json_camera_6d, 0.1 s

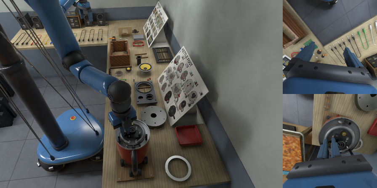R -70 153 731, 0 71 70, 87 -35 35, 13. L -439 -608 1422, 0 71 70, -80 -42 43, 94. Base. Camera 841, 0 -71 -70
{"right": {"position": [-0.070, 0.153, 0.731], "rotation": [-0.495, -0.607, 0.621, 0.869, -0.348, 0.352], "gripper": 0.013}, "left": {"position": [-0.439, -0.608, 1.422], "rotation": [-0.603, 0.562, -0.566, -0.798, -0.424, 0.428], "gripper": 0.094}, "base": [0.000, 0.000, 0.000]}

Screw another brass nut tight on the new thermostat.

{"right": {"position": [-0.075, 0.153, 0.731], "rotation": [-0.817, -0.402, 0.414, 0.577, -0.574, 0.580], "gripper": 0.013}, "left": {"position": [-0.439, -0.608, 1.422], "rotation": [-0.603, 0.562, -0.566, -0.798, -0.424, 0.428], "gripper": 0.094}, "base": [0.000, 0.000, 0.000]}
